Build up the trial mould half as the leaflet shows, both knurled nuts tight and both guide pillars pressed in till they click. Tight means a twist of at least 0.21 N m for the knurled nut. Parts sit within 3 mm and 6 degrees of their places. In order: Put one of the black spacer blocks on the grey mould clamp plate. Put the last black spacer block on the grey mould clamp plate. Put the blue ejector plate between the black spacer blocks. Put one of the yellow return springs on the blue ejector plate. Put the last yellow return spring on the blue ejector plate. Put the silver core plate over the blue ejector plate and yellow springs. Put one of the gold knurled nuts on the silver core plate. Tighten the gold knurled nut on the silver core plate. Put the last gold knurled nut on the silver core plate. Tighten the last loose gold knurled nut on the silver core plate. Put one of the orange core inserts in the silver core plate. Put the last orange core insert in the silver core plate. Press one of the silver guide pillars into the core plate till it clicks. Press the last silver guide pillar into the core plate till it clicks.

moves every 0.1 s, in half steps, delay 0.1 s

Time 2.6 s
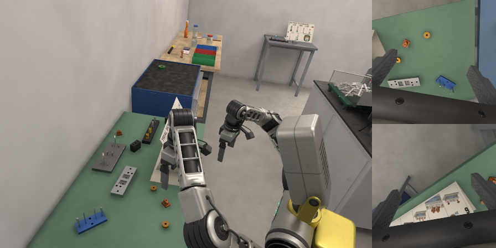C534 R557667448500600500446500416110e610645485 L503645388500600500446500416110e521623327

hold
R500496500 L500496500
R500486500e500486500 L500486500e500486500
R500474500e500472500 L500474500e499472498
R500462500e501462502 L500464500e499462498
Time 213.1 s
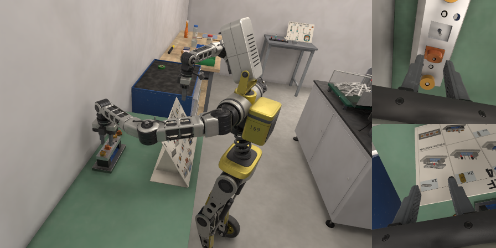C534 R511655547500600500486500401043e562597598 L417699490500600500599500485032e474645446

L500474500
L500486500
L500496500
hold
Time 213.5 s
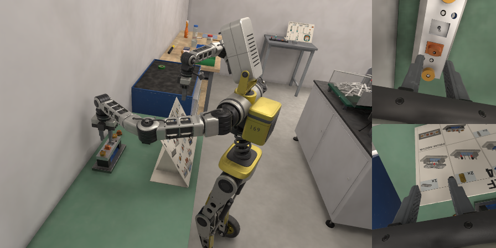C534 R511655547500600500486500401043e562597598 L417694490500600500599500485032e474642446

hold
B499500497
B498500487
B495500473
R501500502 L501500504 B492500459
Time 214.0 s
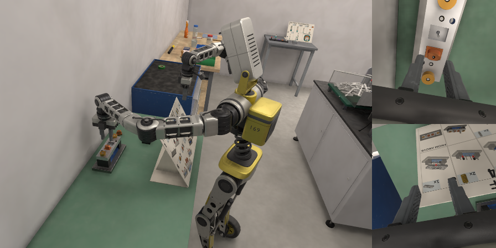C534 R513655549500600500483500401043e564597598 L417694494500600500599500483032e474642447

B490500448
B489501438
R501500502 L500498500 B487501431
L500500503 B486501427
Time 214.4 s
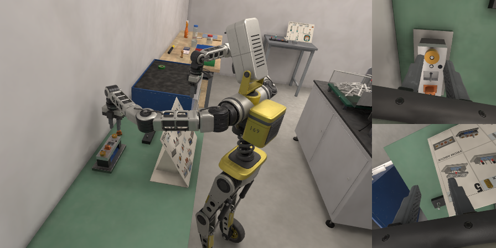C534 R526655558500600500467500406043e583597598 L423694520500600500594500467032e470642463

B486501426
B487501428
L498500499 B488501434
B489501441
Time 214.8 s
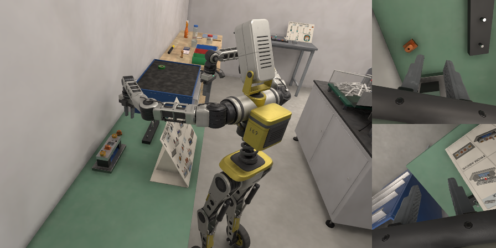C534 R543655566500600500449500414043e610597593 L434694549500600499586500449032e470642486

L499500497 B491500451
B493500463
B496500477
L496500498 B498500490
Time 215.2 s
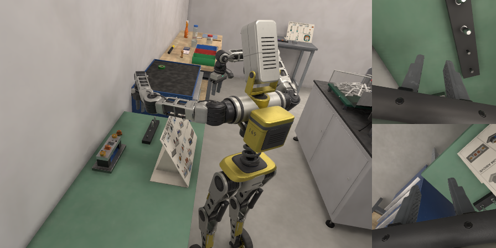C534 R558655569500600500436500423043e627597586 L448694570499600500577500436032e473642502

R496500498 L497500496
hold
hold
hold
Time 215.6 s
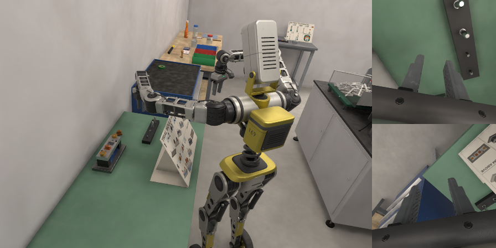C534 R558655569500600500436500424043e629597585 L448694570499600500576500435032e473642503

hold
Le498488499
Le497476496
Le497470496
Le498470499
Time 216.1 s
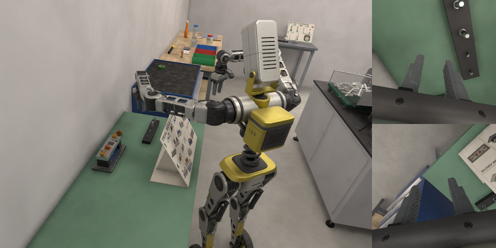C534 R558655569500600500435500424043e629597585 L448694570499600500576500435032e473640503

Le499470502
Re500496500 Le501470503
Le502470505
Le503472504
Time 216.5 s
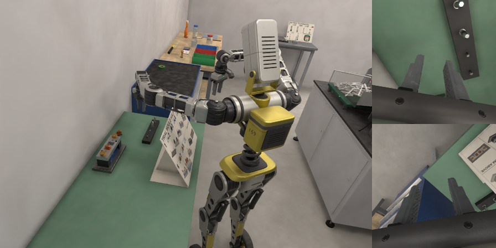C534 R558655569500600500435500424043e629597585 L448694571499600500576500435032e473633503

Le504470506
Le505470509
Le506470505
Le507472508
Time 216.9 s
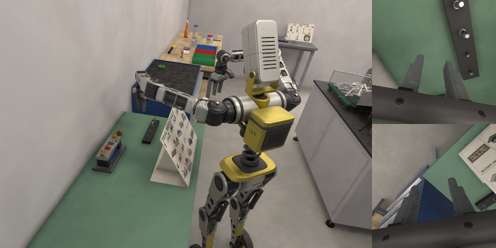C534 R558655569500600500435500424043e629597585 L448694571499600500576500435032e474627504

hold
hold
hold
L497502496500502500515
L481514484496508503500
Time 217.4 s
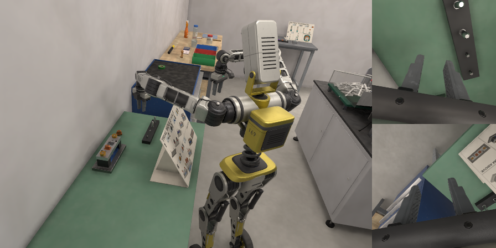C534 R558655569500600500436500424043e629597585 L448694571499600500576500435032e475623505

L463528471493518506500
L440544458491528509500
L424556451490534513500
L418562444489536515500
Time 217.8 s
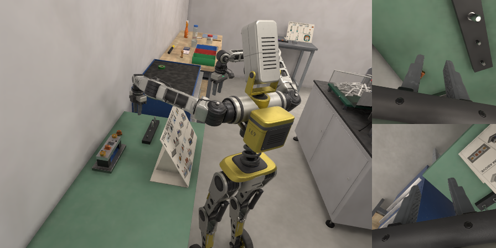C534 R558655569500600500435500424043e629597585 L441699565495600496567500426032e474626504

L418560444489538515500
L424552446491536514500
L433544455494530513500
L453532469496522509500
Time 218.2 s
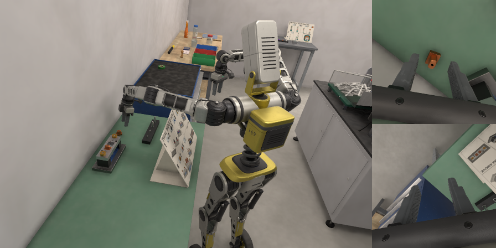C534 R558655569500600500435500424043e629597585 L423712553483598491545500411047e473634503

L473520483497514507500
L489508495
hold
hold
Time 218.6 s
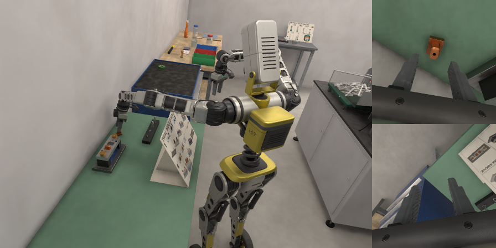C534 R558655569500600500435500424043e629597585 L416717549477597491534499406047e473638502

L501516503502502501500
L502530505502506501500
L502534505
L501528503
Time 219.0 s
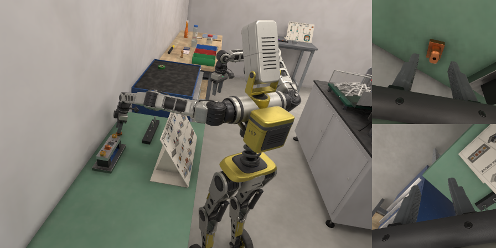C534 R558655569500600500435500424043e629597585 L417720549477597492532500405047e473640503

hold
L500504500
hold
L500500500500500500460
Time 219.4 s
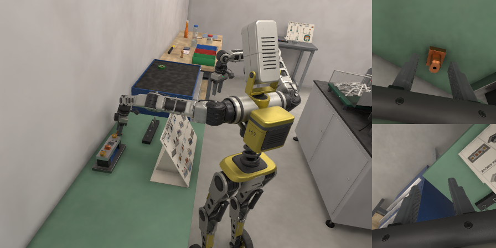C534 R558655569500600500435500424043e629597585 L417724549477597492532500405047e474642504

L500500500500500500460
L500500500500500500474
hold
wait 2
L501476498
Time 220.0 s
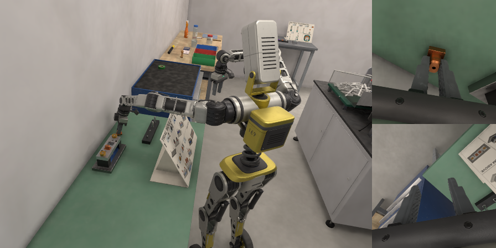C534 R558655569500600500435500424043e629597585 L417724550476597492532500405015e474642504

L503452499
L503440499
L503444499
L501464498
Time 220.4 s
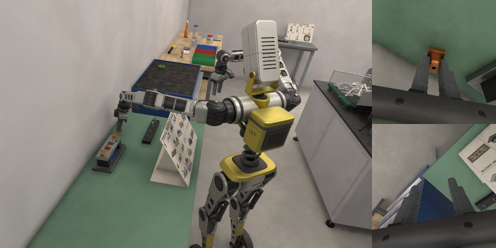C534 R558655569500600500435500424043e629597585 L417716549476597493532500405015e472637501

hold
hold
hold
L500472496
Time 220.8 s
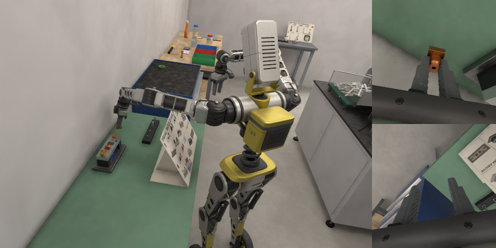C534 R558655569500600500435500424043e629597585 L417711549477597492532500405015e471634499

L500442487
L499428460501508498500
L500432434499516497500e484472404
L502446412500524500500e485486382
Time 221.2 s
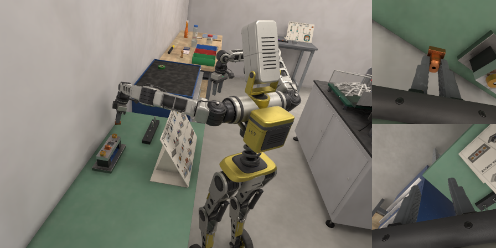C534 R558655569500600500435500424043e629597585 L417700543477597493528500404015e470628492

L504462402500530500500e495498374
L505478396500532500500
L504488393498532499500
L501492394498530499500
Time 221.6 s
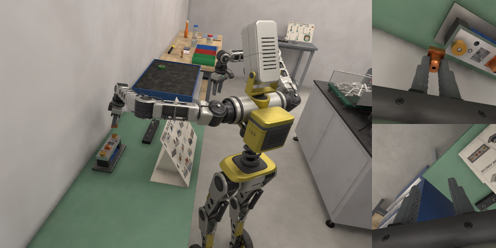C534 R558655569500600500435500424043e629597585 L418692522475597499506501400015e468628465

L502496397500528500500
L502510421500520500500
L501526452498514499500
L501526479
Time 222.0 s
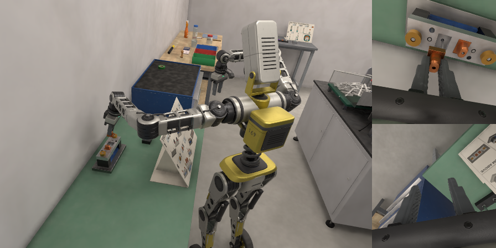C534 R558655569500600500436500424043e629597585 L418693504475597504489501401015e474636444

L502518492
L501510498
L498508499
hold
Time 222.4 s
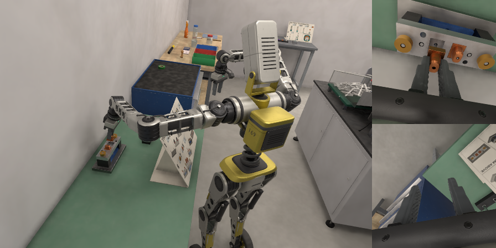C534 R558655569500600500435500424043e629597585 L418697501476597503486500401015e475637442

hold
hold
L502504501
L502510501502500501500
L500518500
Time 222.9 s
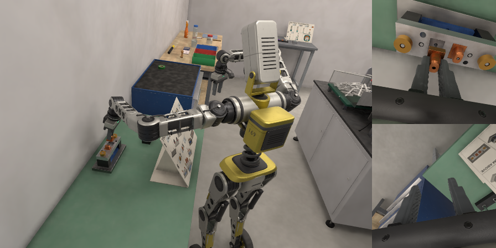C534 R558655569500600500435500424043e629597585 L418698501476597503486500401015e475637442

L501524498
L501524498
L500520500
L500516500
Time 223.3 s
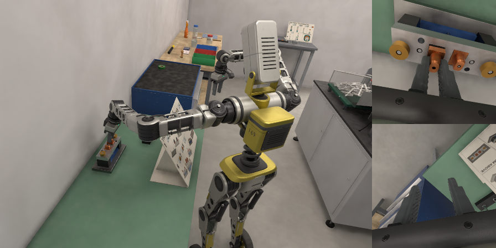C534 R558655569500600500435500424043e629597585 L418703501476597504486500401015e475637442

L500516500
L500510500
hold
hold
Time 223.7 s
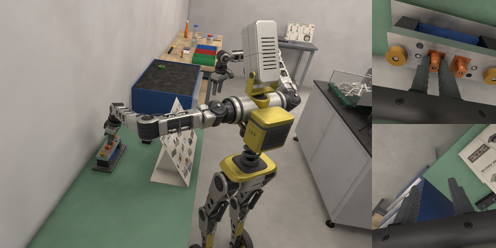C534 R558655569500600500435500424043e629597585 L418706501476597504486501401015e475637443

L500502500500500500515
L500502500500500500508
hold
hold
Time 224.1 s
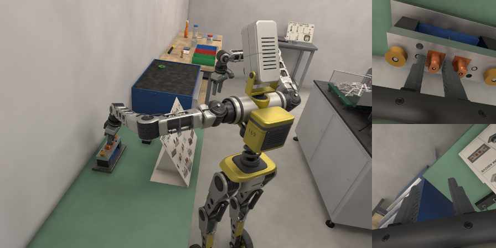C534 R558655569500600500435500424043e629597585 L418706501475597504486501401023e475637443

L500486500
L500462500
L513448515499498497519
L532454540498496495500
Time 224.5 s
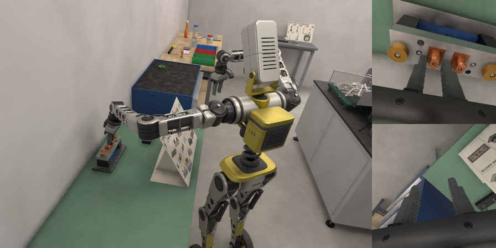C534 R558655569500600500435500424043e629597585 L418702501475597504486501401023e475637442

L547474564499494493500
L553498576500492491500
L556514582500490491500
L559522581500490491500
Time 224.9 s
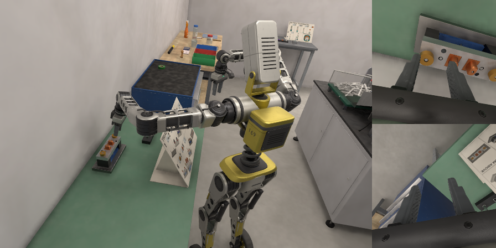C534 R558655569500600500435500424043e629597585 L427696513480598503490501400042e472634448

L561520582500492491500e483476569
L558516583500492491500
L557516585500490491500
L558520583500490491500
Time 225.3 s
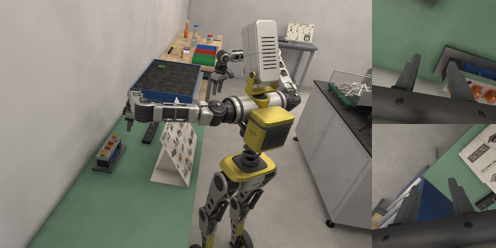C534 R558655569500600500435500424043e629597585 L440700531486599501497500400042e468629463

L560518584502492492500
L560518584502492492500
L560518584502492490500
L560518584501492489500e512498581
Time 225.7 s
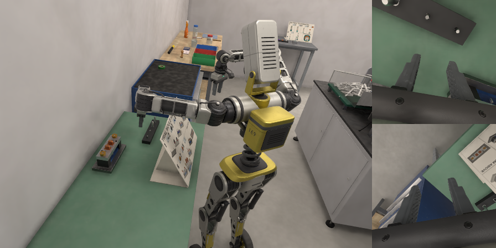C534 R558655569500600500435500424043e629597585 L453705549492600500505500400042e468628481

L553516574502492492500
L542510560501494494500
L528508540502496496500
L516504523501498498500
